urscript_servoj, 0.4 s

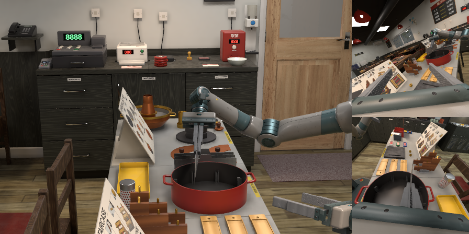R joints 63 22 -28 73 -86 100 -56, 703 -98 182, -9 78 -61, 99 12 0, 2. L joints -33 36 73 137 118 -60 134, 360 444 265, 84 -53 -7, -53 -81 -24, 128. Torso joints 580. Base. Camera 398 1655 829, 21 -94 -28, -98 -21 0
servoj([1.0982, 0.3862, -0.4859, 1.2687, -1.5047, 1.7430, -0.9688]) # right
rq_move(251) # right
servoj([-0.5843, 0.6338, 1.2680, 2.3920, 2.0611, -1.0473, 2.3400]) # left
rq_move(0) # left
set_torso([0.580])
set_base([0.000, 0.000, 0.0000])

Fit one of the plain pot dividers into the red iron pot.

servoj([1.1428, 0.3334, -0.5812, 1.1398, -1.4538, 1.7674, -1.1255]) # right
rq_move(255) # right
servoj([-0.5842, 0.6326, 1.2682, 2.3921, 2.0622, -1.0482, 2.3384]) # left
